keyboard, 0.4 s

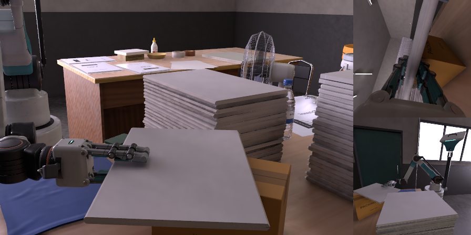R -73 298 633, 100 0 -6, 0 100 0, 30. Camera 1362, 0 30 95, 100 -1 0

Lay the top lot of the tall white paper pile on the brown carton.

> a22 r1 w2
